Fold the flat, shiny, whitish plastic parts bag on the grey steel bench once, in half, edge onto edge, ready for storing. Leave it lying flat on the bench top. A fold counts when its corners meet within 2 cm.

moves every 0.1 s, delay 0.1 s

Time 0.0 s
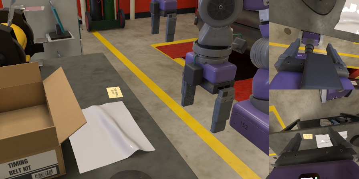C529 R524568471500600500541500409094e597495465 L535577360500600500459500591094e607500347

hold
R494503497500496500500 L495503503500504501500
R484509492501490500500 L487507507501510502500
R476513488502485499500 L481510510501515502500
R473515487502482499497 L478512510501517502497
R473516486501482500500 L478512511501518503500
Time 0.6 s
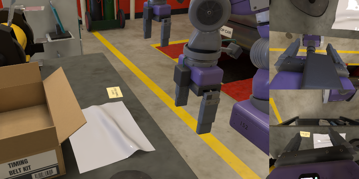C529 R515573467501600502558501419091e587497464 L528581364498600501478498598091e601504349

R474516486501482500494 L478512512501518504494
R474515486502482500500 L478513512501518503500
R473516487502482500494 L478514511501518503494
R473517487502482500500 L479514511502519503500
R473517487502482499494 L479513511502518503494
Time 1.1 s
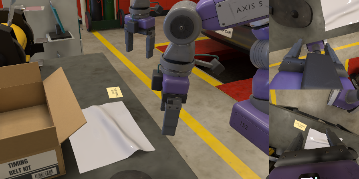C529 R502581460501600505580502440079e575501461 L517588370493600505509496599079e593510350

R474517487502482499500 L479514511501518504500
R474518487501482500494 L479515511501518504494
R474519487501482500500 L480515510501518503500
R474519488502482500494 L481515510501518503494
R474520488502482500500 L481517510502518503500
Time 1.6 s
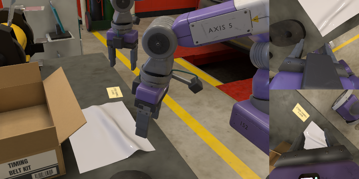C529 R488591453500600508596502471062e560510457 L506596375490599510543495590061e583519350

R475520488501481500494 L481518510502518503494
R476521489502482500500 L481518510501518504500
R476522490502482500497 L482518510501518504497
R476523490501482500500 L484519509501518503500
R477524492502482500500 L484520508501518503500
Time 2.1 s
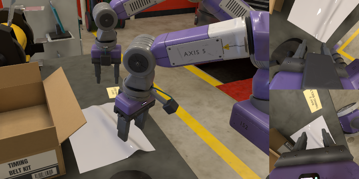C529 R473603446497599511600502509052e545524452 L496606381489598517574496568052e573535353

R479526493502482500500 L485521508501518503500
R480527493502482500500 L486522508502518503500
R483527495501484500500 L489523507501515503500
R486527497501488500500 L491522505501511503500
R492520499501493500500 L494515503501507502500
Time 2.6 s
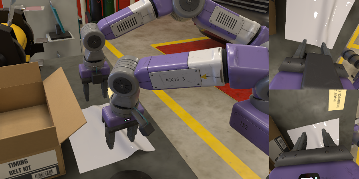C529 R463618443495599513592500538052e537537448 L489618385490597522590500543052e567550356

R497509500 L497507501
hold
hold
R500501500 L500500500
R499505501 L499505501
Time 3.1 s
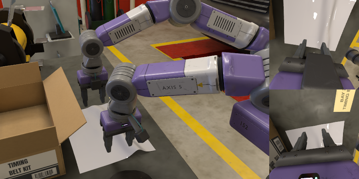C529 R462620443494599513592500540052e536539448 L488620385490597523591500541052e566553357

R500510502 L499510502499500500500
R500512502 L499512503
R500512501 L500511502
R499510500 L500510500
R500508500 L500509499
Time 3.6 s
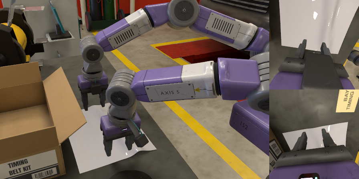C529 R462626444494599513592500540052e535541448 L488625386490597522591500541052e566555358

R500506500 L500507500
R500504500 L500504500
R500503500 L500503500
hold
hold
hold
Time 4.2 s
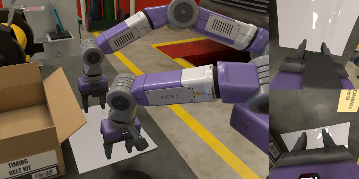C529 R462627444494599513592500540052e534543448 L488627386490597522591500541052e565557358

hold
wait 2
R500502500 L500502501
R500502500500500500496 L500502501500501499496
hold
R500502500500499499496 L500501500500500500496
